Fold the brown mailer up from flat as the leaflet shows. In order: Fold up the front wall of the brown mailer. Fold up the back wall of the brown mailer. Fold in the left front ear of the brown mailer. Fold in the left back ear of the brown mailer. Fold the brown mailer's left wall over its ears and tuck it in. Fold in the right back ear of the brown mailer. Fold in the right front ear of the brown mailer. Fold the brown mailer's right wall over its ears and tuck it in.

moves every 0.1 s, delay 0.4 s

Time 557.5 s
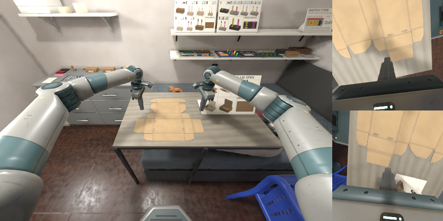C543 R563636398500600498492502600000e614572328 L457636400500600500493500400000e404561333 E500543

hold
R500501499
L500500499500500500500
hold
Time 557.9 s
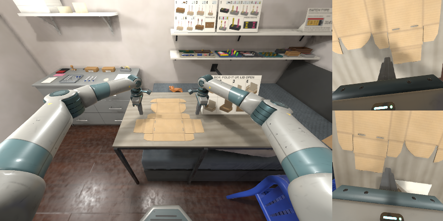C543 R560649402500600499499501600000e607578330 L455650401500600500500500400000e404569332 E500543

hold
hold
L500498498
R499498497 L500497498
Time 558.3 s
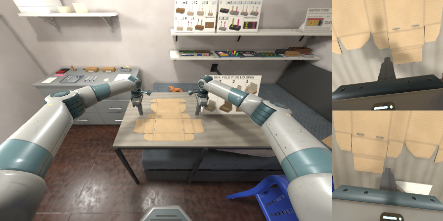C543 R561650402500600500499500600000e607579330 L455651402500600500501500400000e405570333 E500543

L500497498
hold
R500498498
hold
R500498499
hold
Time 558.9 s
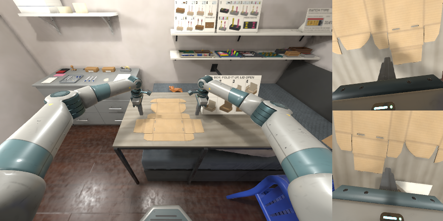C543 R560650402500600500499500600000e607579330 L455651401500600500501500400000e405570333 E500543

R500500499 L499500499
R499502500 L499502499
R498505500 L499504499
R497506501 L499506499
R497507501 L499506500
R498506501 L498506500
R498506500 L498506500
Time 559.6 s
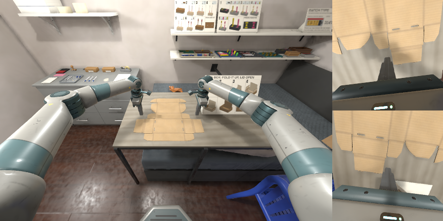C543 R560650402500600500499500600000e607579330 L455651401500600500501500400000e404570333 E500543

R498506500 L498506499
R498506500 L499506499
R498506501 L499505500
R498506500 L499505500
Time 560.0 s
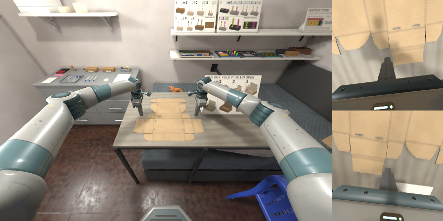C543 R560653402500600500499500600000e606580330 L454653402500600500501500400000e405571333 E500543

R499506500 L500505500
R499507499 L500506499
R500507499 L500506499
R500507499 L500506499
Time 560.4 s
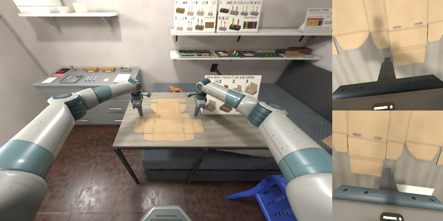C543 R559655403500600500499500600000e604581330 L454655402500600500500500400000e405573333 E500543

R500506499 L500506499
R500506499 L500506499
R500506499 L499506499
R500506499 L499506498
